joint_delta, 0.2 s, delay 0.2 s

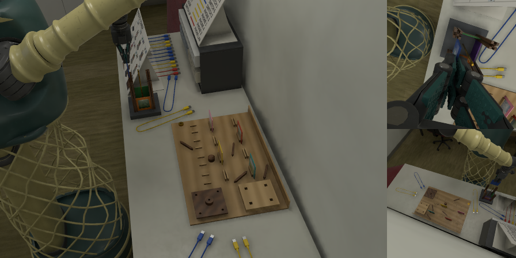R joints 119 6 63 124 -75 -56 22, 451 153 1126, -1 -1 -100, 100 -10 -1, 2. Torso joints 837. Base. Camera 367 -1327 2068, 17 70 -70, 96 -29 -5

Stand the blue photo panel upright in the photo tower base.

R494494487498485512506498 B500500500
